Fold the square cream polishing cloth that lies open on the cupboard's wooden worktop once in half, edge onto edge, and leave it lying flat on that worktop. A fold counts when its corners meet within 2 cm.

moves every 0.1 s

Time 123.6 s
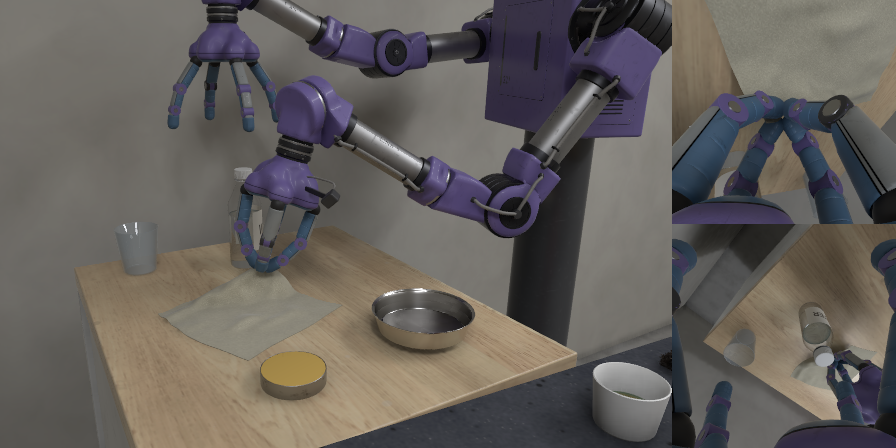C516 R445525538500600500552500414195t500390679i609500679m500609679r391500679 L470577473473595487504487401006t500511679i513500678m499485679r488499678

L515488490497495495500t500501500m502503500
L516492489497494495500m502505500
L517497488497494494500
L517501489497494495500i497499500m501505499
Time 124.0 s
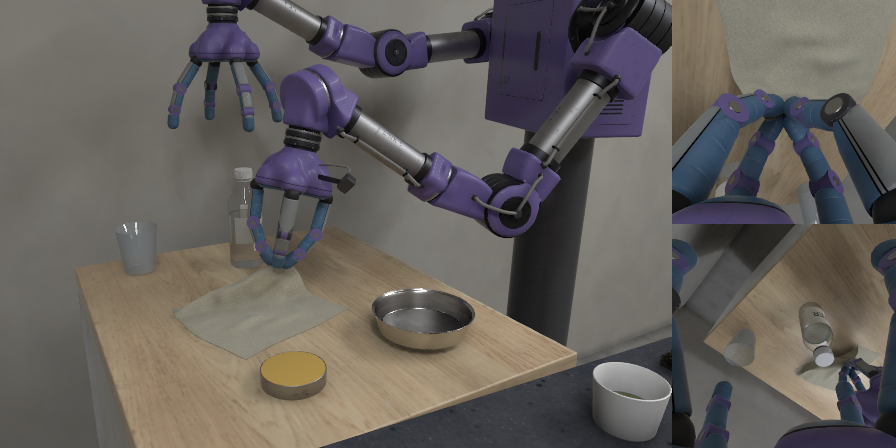C516 R445525538500600500552500414195t500390679i609500679m500609679r391500679 L477574469481596481511482402007t500513679i514501680m500486681r488500679

L516506489499494496500i497499499m501505498
L515509490500495498500t500499500i496498499m501505497
L513512491501496499500i496498498
L511515492501497499500m501505497
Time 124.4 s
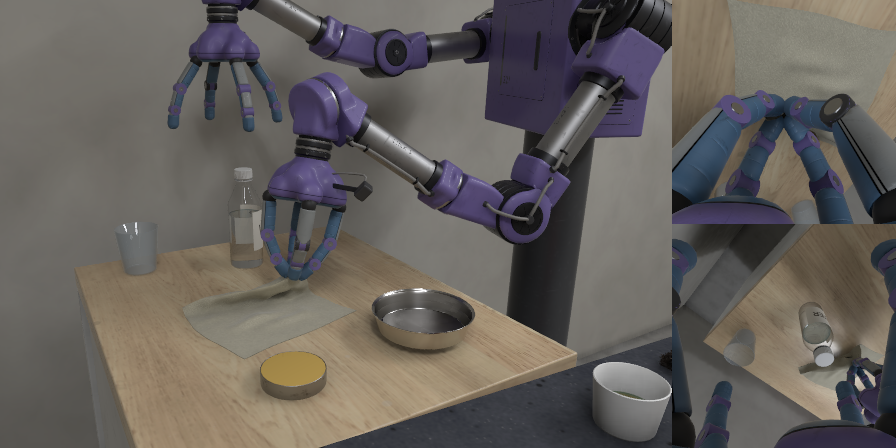C516 R445525539500600500552500414195t500390679i609500679m500609679r391500679 L484579465485597479517482403007t500513679i513501680m499487680r487500679

L507517494501498499500i496497497m502506496
L503515497501499499500
Lm502506496
Li495497498
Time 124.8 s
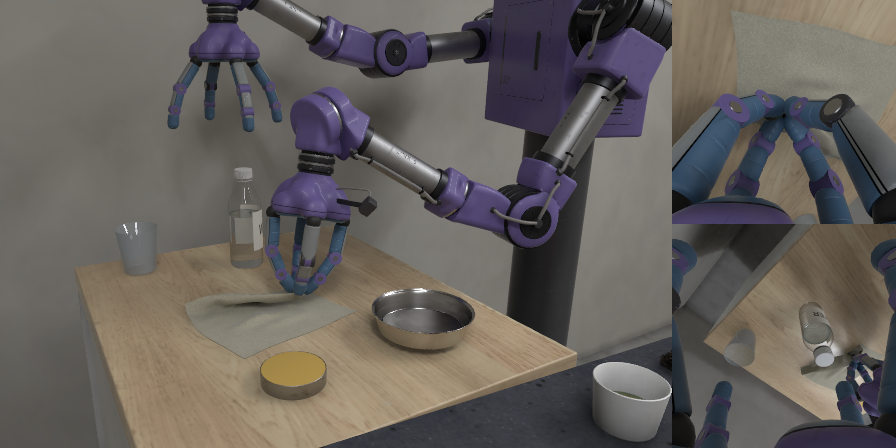C516 R445525538500600500552500414195t500390679i609500679m500609679r391500679 L485583463486597480518483403006t500512679i513501679m499487680r487500679

Lm502507496
L500500500i495496498
Li495496497m503507496
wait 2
Li494496497m503508496
hold
Lm503508495
L501501500i494495496
L501502500m504509495
L501502500i493495496
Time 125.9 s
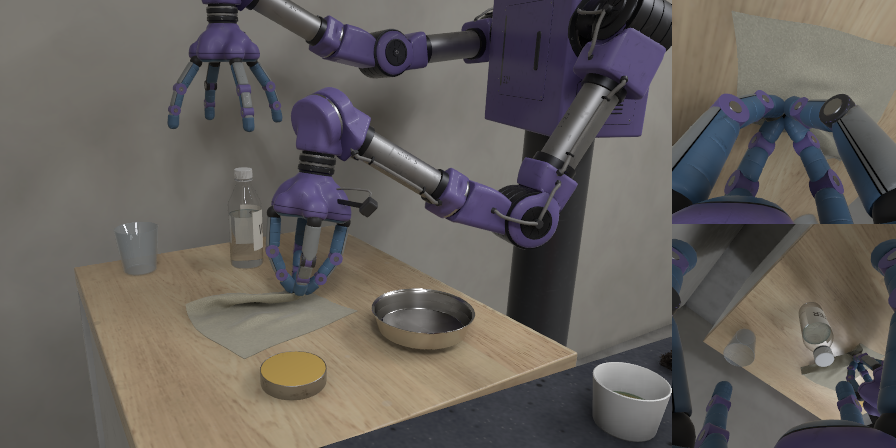C516 R445525538500600500552500414195t500390679i609500679m500609679r391500679 L485584463486597480518483403006t500512679i513501679m499487679r487500679

hold
hold
hold
L499492503499501500500i492494496m504510495
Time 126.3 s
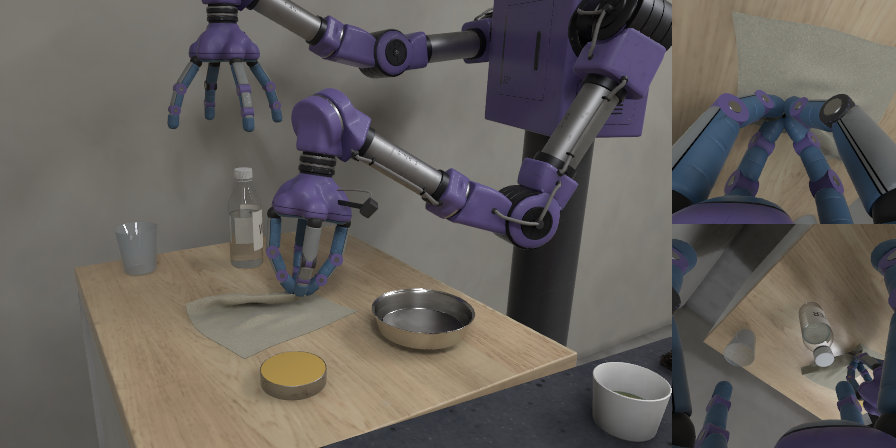C516 R445525538500600500552500414195t500390679i609500679m500609679r391500679 L486584463486597480518483403006t500512679i513501679m500487679r487500679

L497484506498502501500
L496479508498503502500
L497479508498504502500
L499478508497505502500i491494496
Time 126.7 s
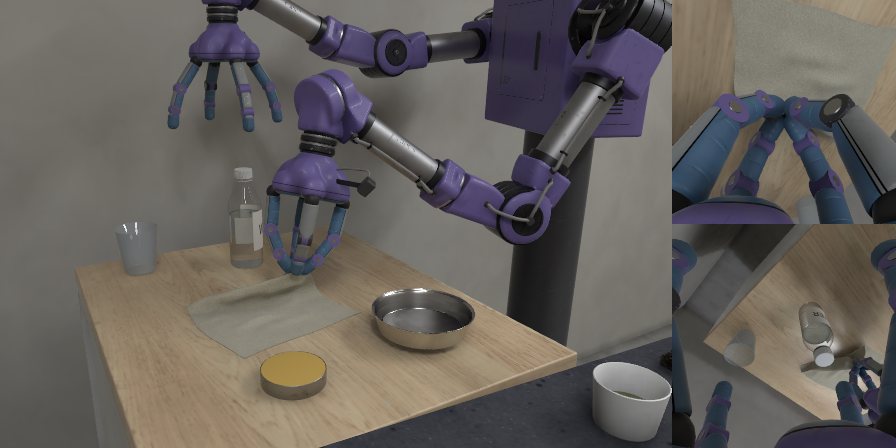C516 R445525538500600500552500414195t500390679i609500679m500609679r391500679 L484575466482596478514480403006t500512679i513501679m500487679r487500679

L503479506497505502500
L509486500498505501500i491493496m504511495
L515495492499504500500m505511494
L517504488501504499500
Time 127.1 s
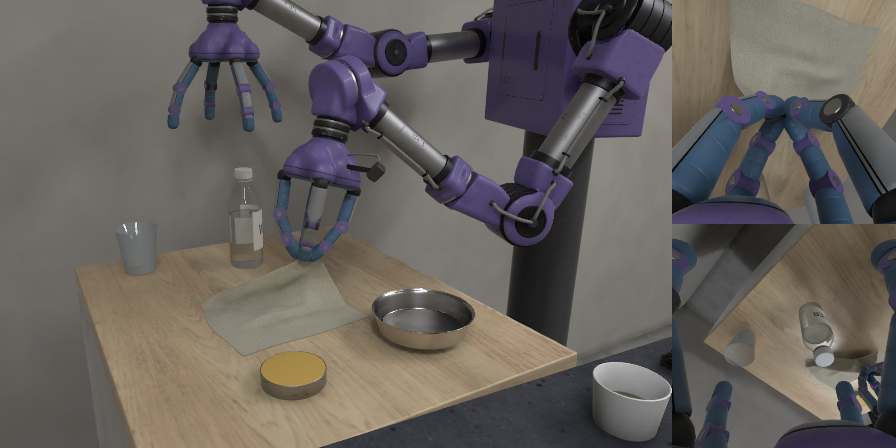C516 R445525538500600500552500414195t500390679i609500679m500609679r391500679 L489570466479595477507478403006t500512679i513501680m499487680r487500679

L516509487502503499500i491493494
L515514487502503498500m505512493
L513516489502503498500
L511518490502503498500
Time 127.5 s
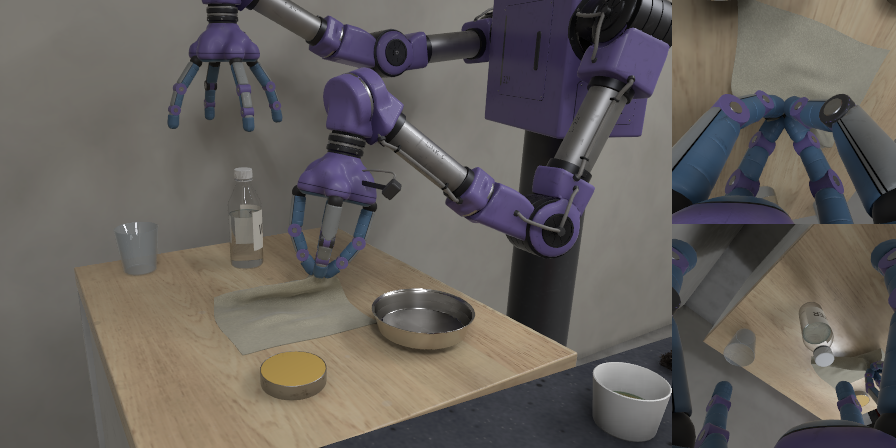C516 R445525538500600500552500414195t500390679i609500679m500609679r391500679 L495576461480596480502480402005t500512679i513501679m500488679r487500679

L509519491502502498500i490493494
L506520494502501498500
L503518497502501498500m505512493
L501511499
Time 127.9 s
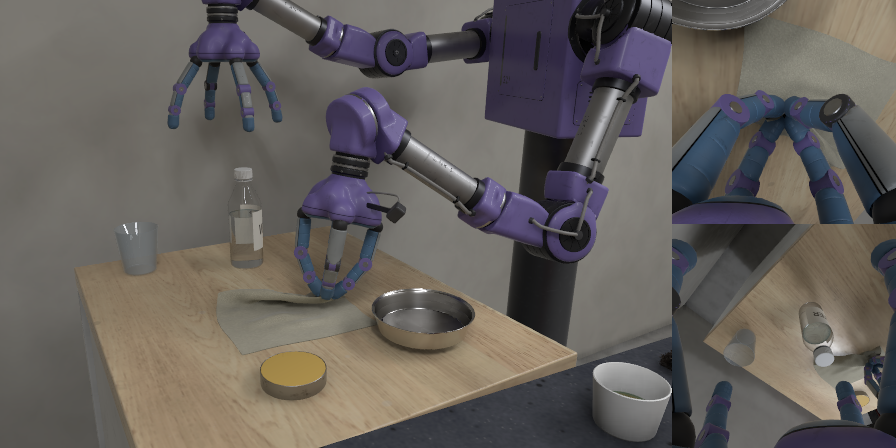C516 R445525538500600500552500414195t500390679i609500679m500609679r391500679 L497584459483597483500483402005t500512679i513501679m500488679r487500679

Li490492494
hold
Li489492494m506512492
Lt500505500i495491495m506506493r495500500
Lt500516500i510491495m506491494r483500500
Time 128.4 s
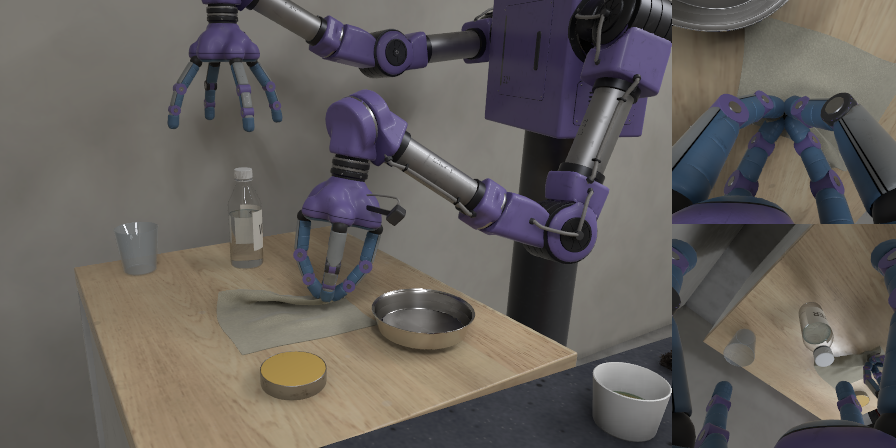C516 R445525538500600500552500414195t500390679i609500679m500609679r391500679 L497584459483597483500483401010t500515679i513499678m500486678r485500679

Lt500516501i517492496m506486494r481500500
Lt500514499i518494496m505485495
Li515499500m501487499r493500500
Lt500503499i507506504m496492505
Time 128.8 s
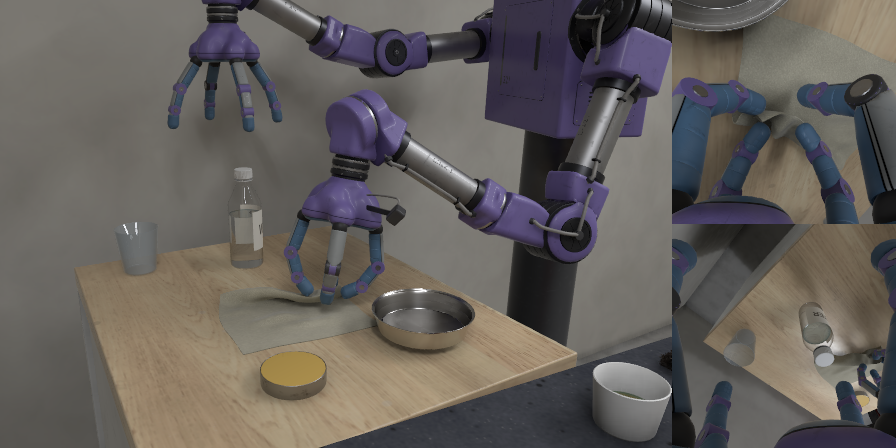C516 R445525538500600500552500414195t500390679i609500679m500609679r391500679 L497584459483597483500483401043t500532679i532493674m505469673r468500679

Li502507505m495497506
hold
L500498500m498501502
L498489498499502501500
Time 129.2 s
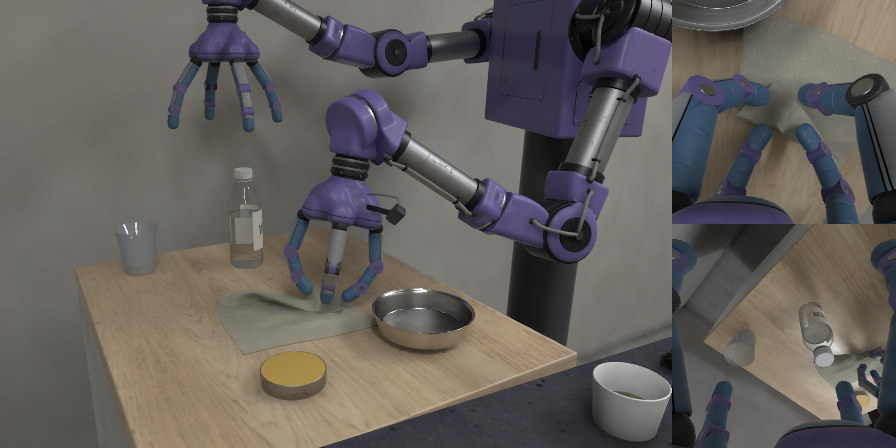C516 R445525538500600500552500414195t500390679i609500679m500609679r391500679 L497583459482597483499483402045t500532679i533499679m500468679r468500679

L493479496498505502500
L484476497499509501500
L475480500499513500500
L469488502500516499500
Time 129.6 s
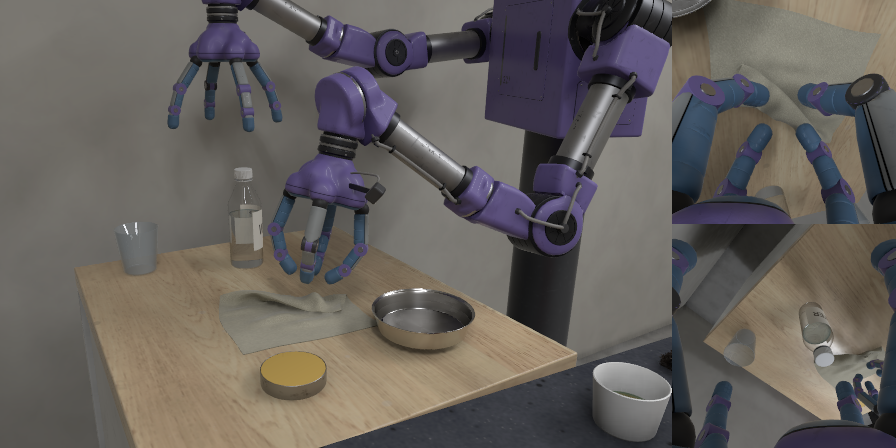C516 R445525538500600500552500414195t500390679i609500679m500609679r391500679 L489574458479597484484481403045t500532679i533499678m500468679r468500679

L468496504500518499500
L467499505500519499500
L467500505500519500500
L468500505501519500500
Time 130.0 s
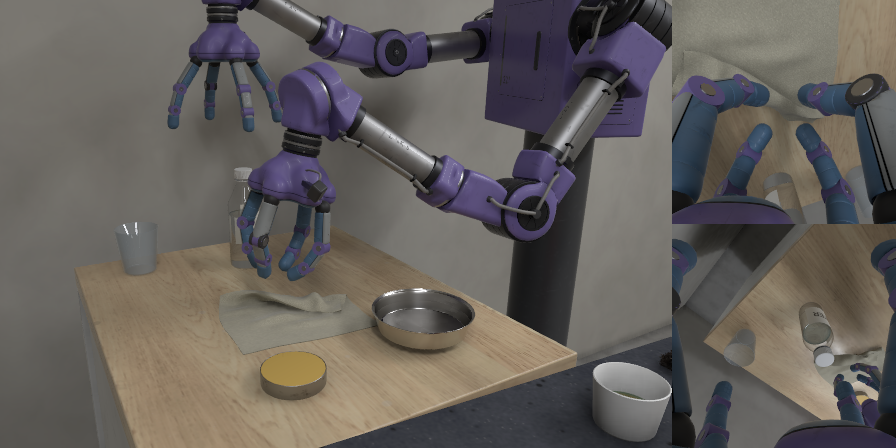C516 R445525539500600500552500414195t500390679i609500679m500609679r391500679 L475574460478597492458483411045t500532679i533499678m500468679r468500679

L468500505501518500500
L467499505500518501500
L468500505500518502500
L472500504500516502500
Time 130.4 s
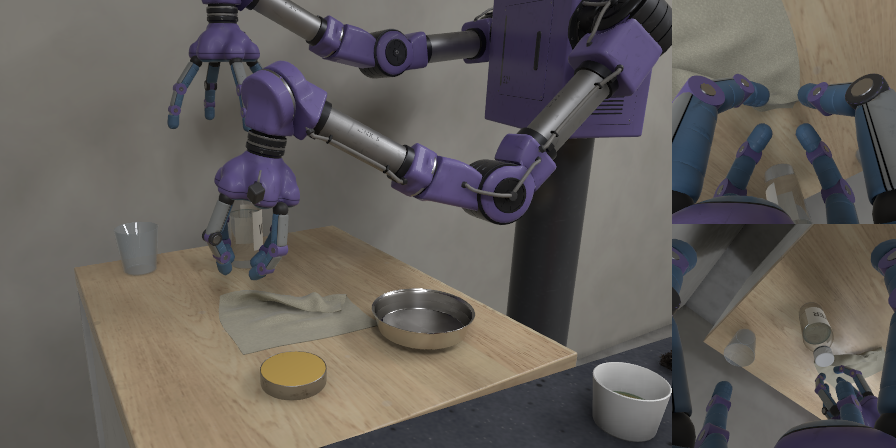C516 R445525538500600500552500414195t500390679i609500679m500609679r391500679 L461574462477597499436484425045t500532679i533499678m500468679r468500679

L478500504500513502500
L487500503499508502500
hold
L500501500500500501500
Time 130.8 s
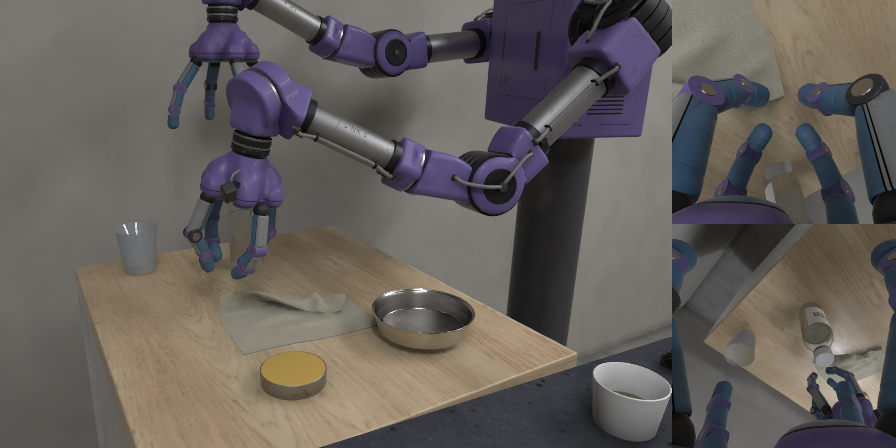C516 R445525538500600500552500414195t500390679i609500679m500609679r391500679 L456574463476597501429483432045t500532679i533499678m500468679r468500679

hold
L500501499500499500500m500499500r499500500
L497507501500497500500
L493513504500496500500
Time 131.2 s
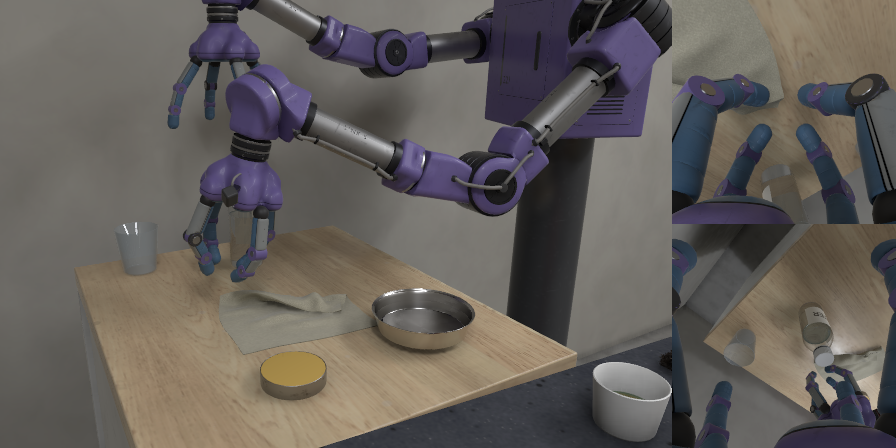C516 R445525538500600500552500414195t500390679i609500679m500609679r391500679 L455576463476597500431483430046t500532679i533499678m500467679r467500679

L492517505500495500500
L493517505500494500500
L495518504500494500500
L496517503500494501500
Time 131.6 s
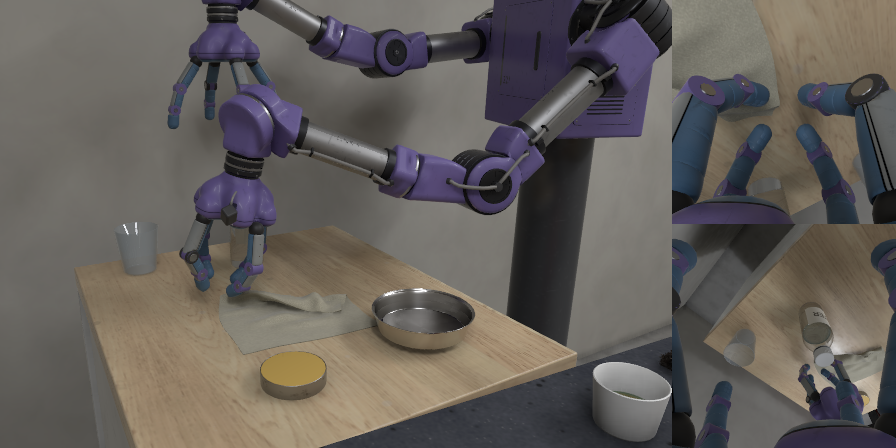C516 R445525538500600500552500414195t500390679i609500679m500609679r391500679 L453584465476597498437483424046t500532679i533499678m500467679r467500679

L498517501500495501500
L499514500499496500500
L500508500
hold
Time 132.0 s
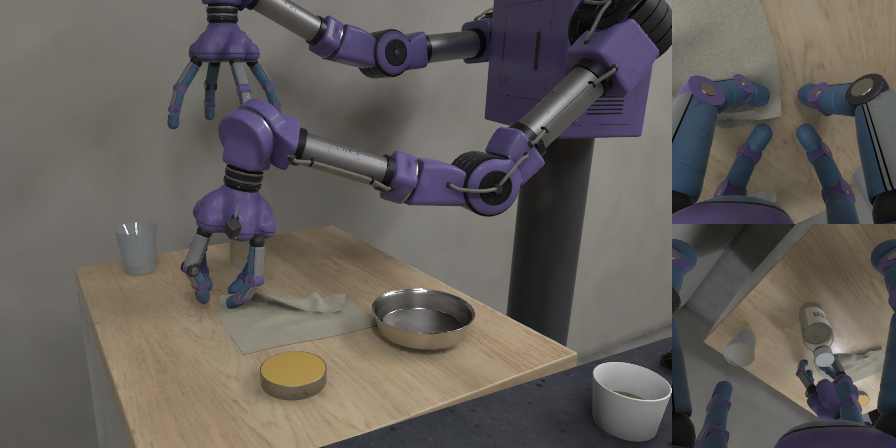C516 R445525539500600500552500414195t500390679i609500679m500609679r391500679 L452588465476597497440483422045t500532679i532500678m500468678r467500679

hold
Li501500501
Lt500495500i496500501m500503501r505500500
L502502498
L504503496t500495500i495500500m500504500r505500500
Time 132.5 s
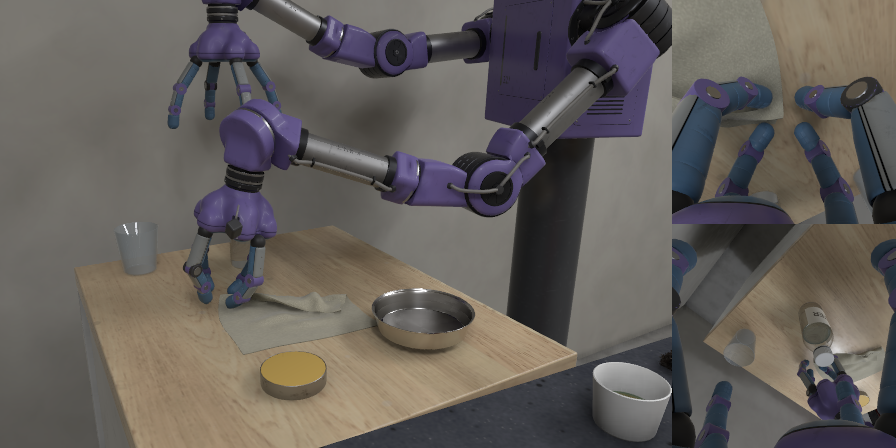C516 R445525539500600500552500414195t500390679i609500679m500609679r391500679 L453588464476597497440483422037t500528679i528500679m499471679r471500679

L506503495t500495500i495500500m501505500r505500500
L507503495t500495500i496500500m501504500r505500500
L506503495t500495500i496500501m501503501r505500500
L506503495t500495500i496500501m501503501r505500500
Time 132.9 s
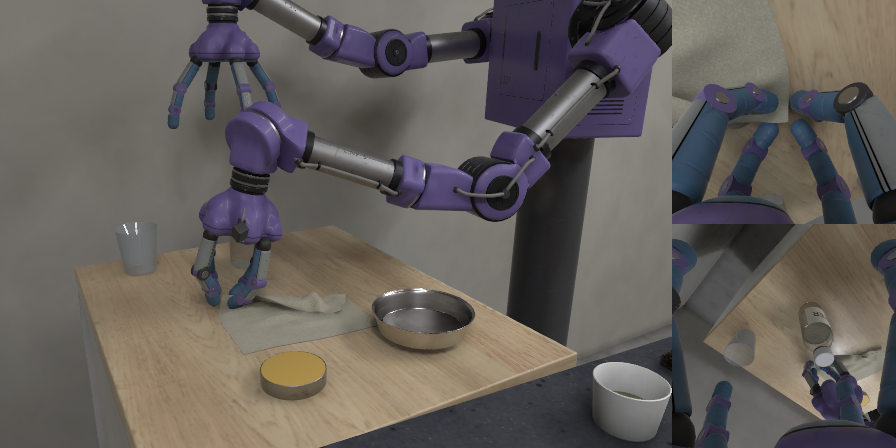C516 R445525539500600500552500414195t500390679i609500679m500609679r391500679 L455589463476597497440483422024t500522679i521500678m499478678r476500679

L504502496t500495500i497500501m501503501r505500500
Lt500495500i496500501m501503501r506500500
L500502500500500500500t500495500i496500501m501503501r506500500
L500502500t500495500i496500501m501503501r506500500
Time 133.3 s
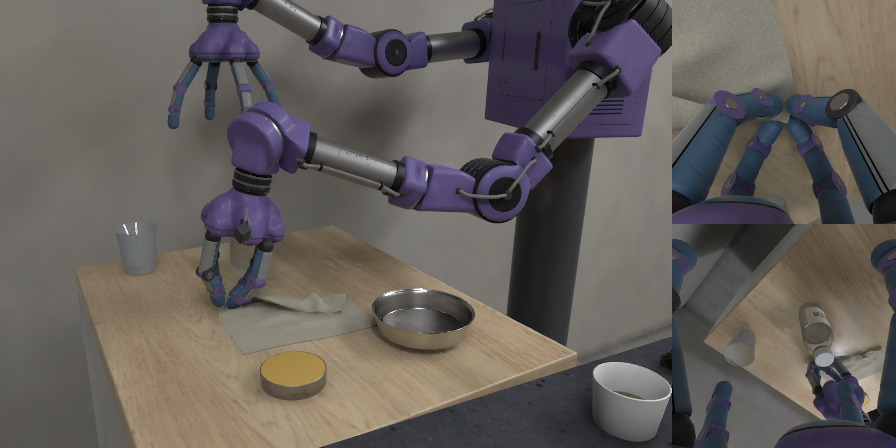C516 R445525538500600500552500414195t500390679i609500679m500609679r391500679 L456589462476597497441483422013t500515679i515500679m499483678r483500679

Lt500496500i496500500m501504500r506500499
Lm501504500
Lt500497498i495499497m501504498r506500497
Lt500491495i486499492m501512493r514500492
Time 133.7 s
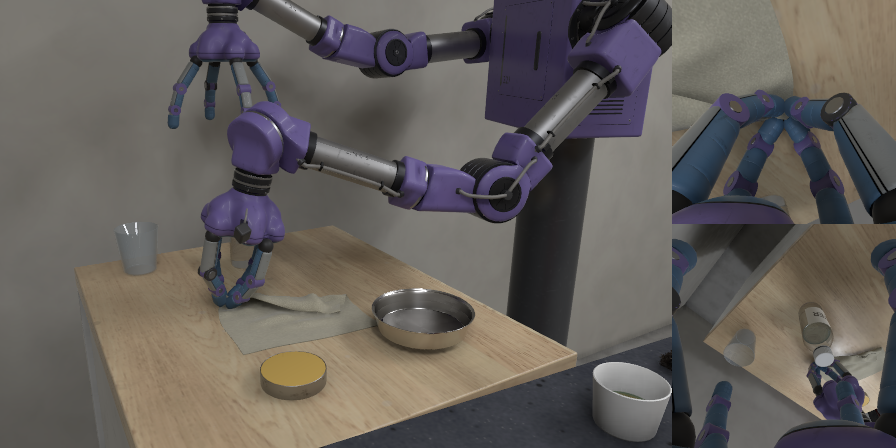C516 R445525538500600500552500414195t500390679i609500679m500609679r391500679 L456589462476597497440483422008t500512679i513501679m499486678r487500679

Lt500487492i480499488m501518489r519500488
Lt500488494i482499490m502516491r517500490
Lt500490495i484499491r514501492
Lm503514492
Lt500491495i485499491m503514492r512501493
L499500501t500493496i488498493m503512494r510501495
L496497502i489498494m503510495r508501495
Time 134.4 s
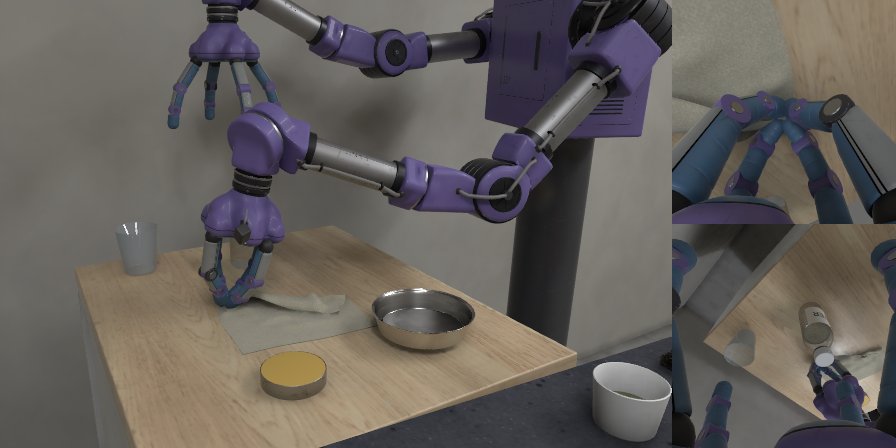C516 R445525538500600500552500414195t500390679i609500679m500609679r391500679 L456589462476597497440483422005t500511678i511502678m498486678r490499677

L491494504t500494497i490498495m502509495r508501496
L486494505t500495497i491499495m502509495r507500496
L484496506m502508496r506500497
L483498507i492499496m502507496
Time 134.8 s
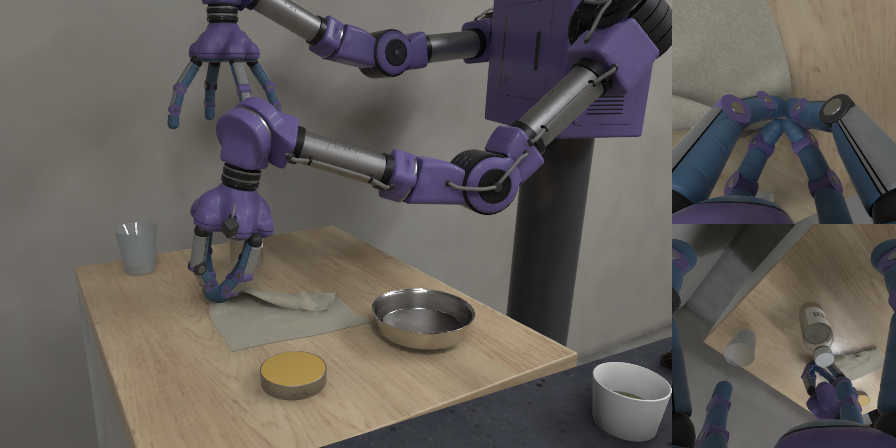C516 R445525538500600500552500414195t500390679i609500679m500609679r391500679 L451587464476597497440483422006t500511678i511502679m498486678r490500677

L483499508t500496497r505500497
L483499508t500496498m502507497
L483499507
L484499507t500494497i491498495m502509496r506500497
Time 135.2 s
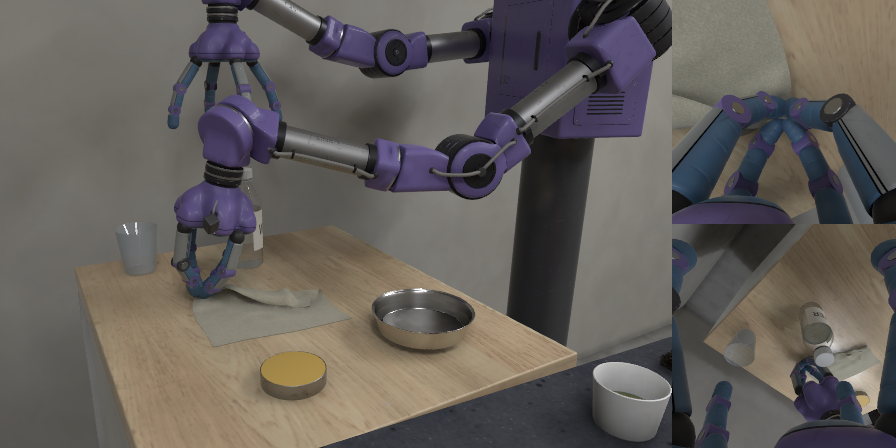C516 R445525538500600500552500414195t500390679i609500679m500609679r391500679 L443587467477597497440483422006t500511679i511502679m498486679r490500677

L487499506m502508496
L492500504t500495497i492498495m502507496
Li493498496r505500497
Lt500496498m502506497r504500498
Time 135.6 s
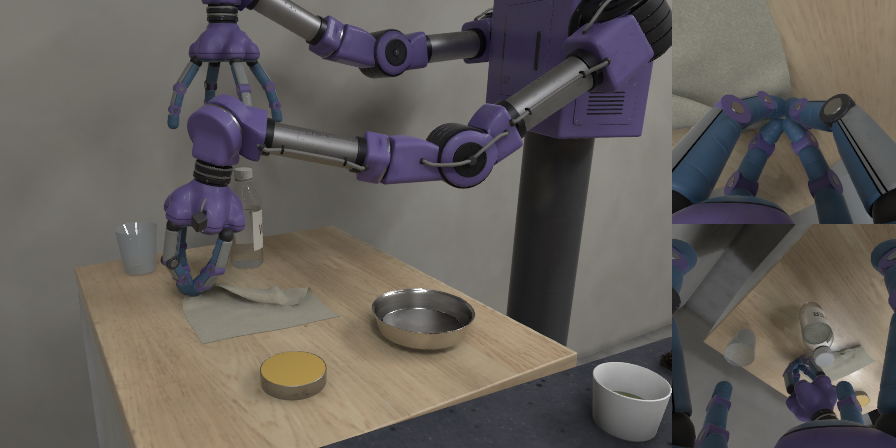C516 R445525538500600500552500414195t500390679i609500679m500609679r391500679 L439587469476597497440483422006t500511678i511502679m498486679r490500677

hold
L500498499r505500498
L501489498
L501479497500499500500
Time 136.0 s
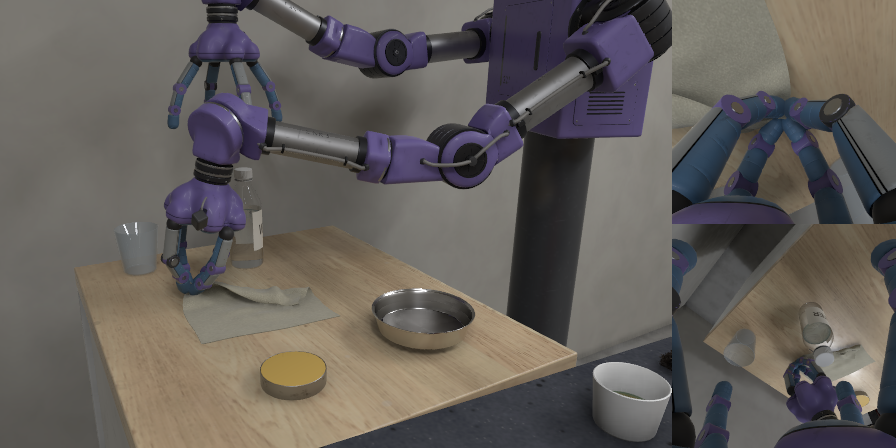C516 R445525538500600500552500414195t500390679i609500679m500609679r391500679 L440585469476597497440483422007t500512679i511501679m498486679r490500678

L502475494500498500500i494499497r504500498
L503476491500497500500t500496498m502506497
L505478487500496500500m502505497r503500498
L505480485501495500500t500497498i495499497
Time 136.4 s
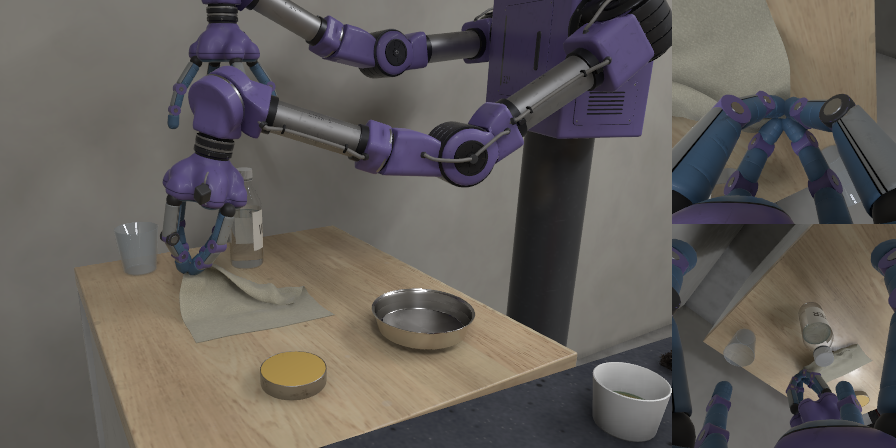C516 R445525538500600500552500414195t500390679i609500679m500609679r391500679 L441575465476597495444482419007t500512679i512501679m498485679r490500678

L506484482501494499500m502505498r502500499
L506487480500493499500
L507490479500493500500t500496498i493499497m502507497r504500498
L507494478500493500500t500495498i492499496r506500497
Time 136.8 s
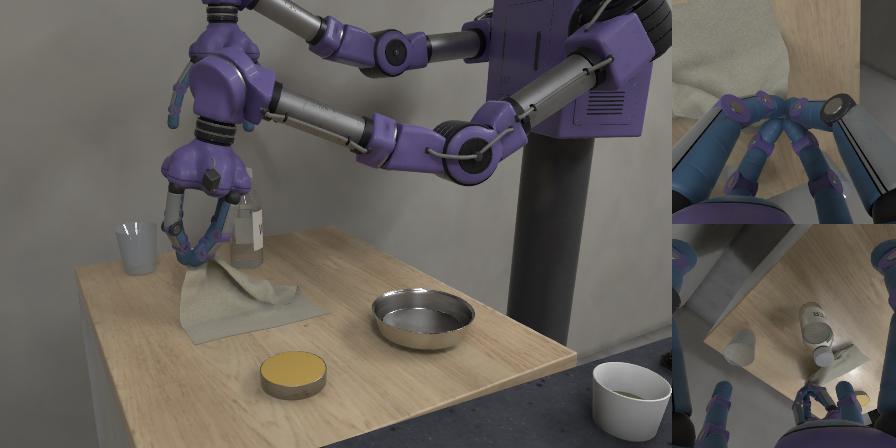C516 R445525539500600500552500414195t500390679i609500679m500609679r391500679 L444569457476597494452483414006t500511678i512502679m498486679r490500678

L508498477500493500500
L507502478500493499500t500496498r505500497
L507506478500493499500t500497498i494499497m502506497r504500498
L507510480500493500500t500498499i495499498m502505498r503500499
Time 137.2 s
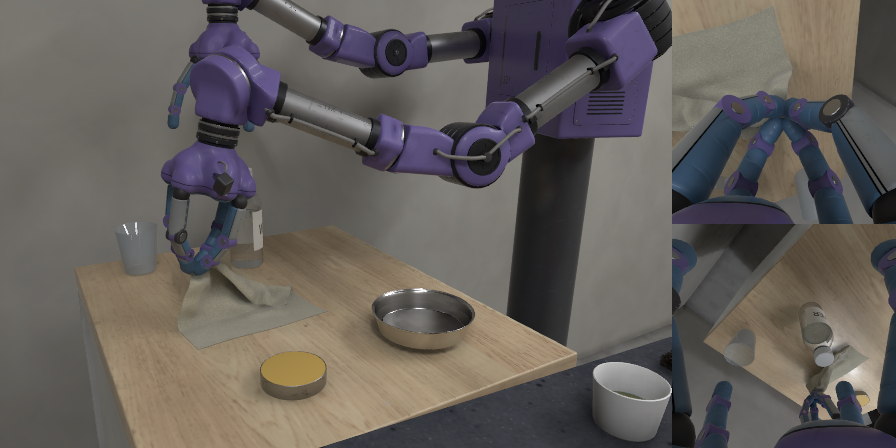C516 R445525538500600500552500414195t500390679i609500679m500609679r391500679 L447569447478597491461483409006t500511678i512501679m498485679r490500678

L507513481500494500500i496499498m502504498r502500499
L506516484500495500500t500498499
L505519486499496500500t500498499i496499498m501503498r501500499
L504521489499496500500
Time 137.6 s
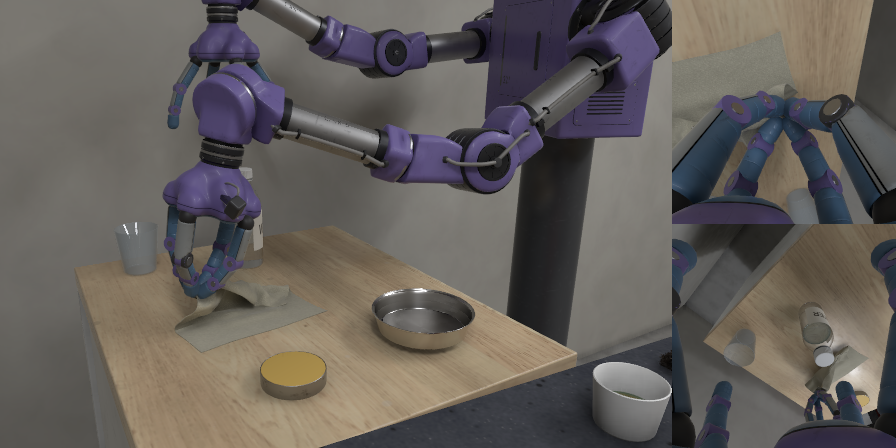C516 R445525538500600500552500414195t500390679i609500679m500609679r391500679 L450576440479597490468483407007t500511679i512501680m499485679r490499678

L502522493t500499500i497499499r500501500
L501522496500499501500m501503499
L501515498i497499498
Li497499498
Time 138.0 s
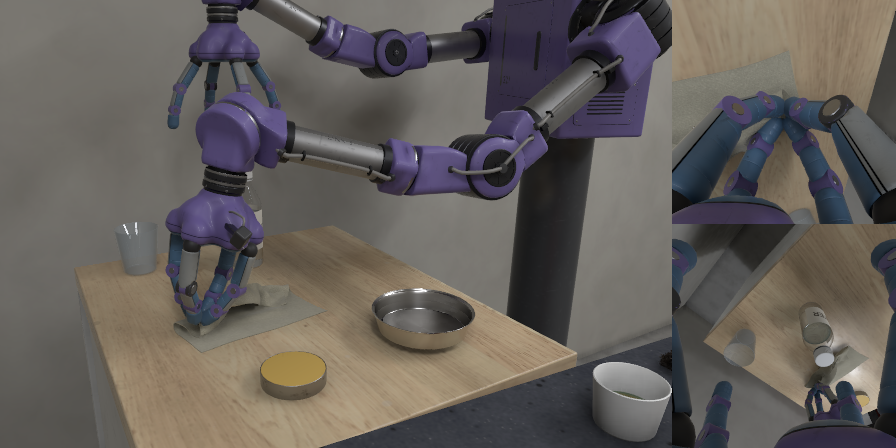C516 R445525538500600500552500414195t500390679i609500679m500609679r391500679 L451584438478597489471483406008t500512679i512501680m499485679r489500679

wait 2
Lr501500500
Li497499499m501502499
Lt500503499i502499499m501498499r496500500
Lt500512500i510499500m501491500r488500501
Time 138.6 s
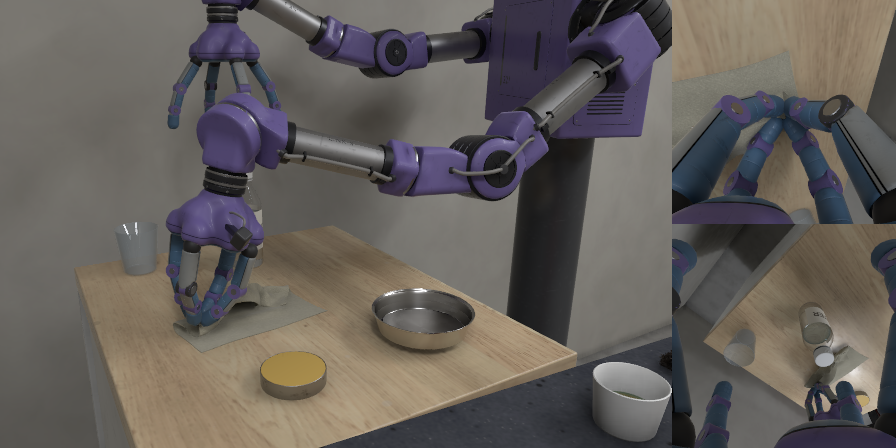C516 R445525538500600500552500414195t500390679i609500679m500609679r391500679 L451584438478597489471482406009t500513679i513500680m499484679r488500679

Lt500510498i517500500m501487500r483500500
Lt500514500i515500500m500488500r485500500
hold
hold
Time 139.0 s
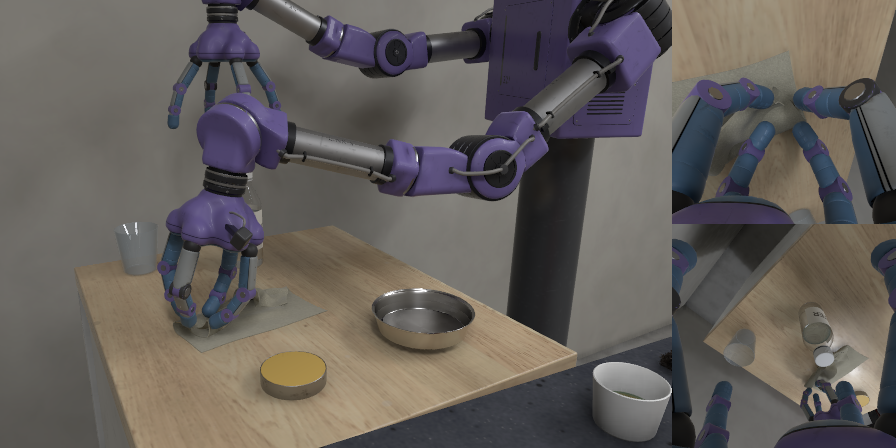C516 R445525538500600500552500414195t500390679i609500679m500609679r391500679 L451584438478597489471482406037t500528679i529500679m500472679r471500679

hold
hold
hold
L500498499
L497489498500498500500
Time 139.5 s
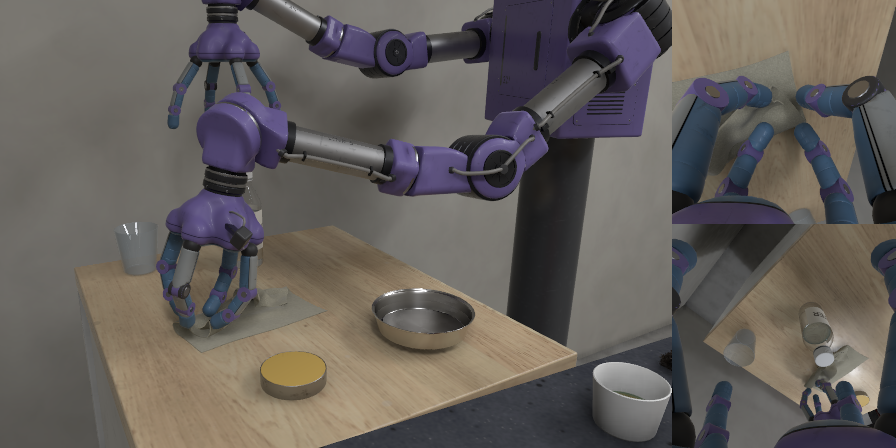C516 R445525538500600500552500414195t500390679i609500679m500609679r391500679 L451583437478597489471482406040t500530679i530500679m500470679r470500679

L496479498500496500500
L503474505500495500500
L514476512500494500500
L524485520500493500500
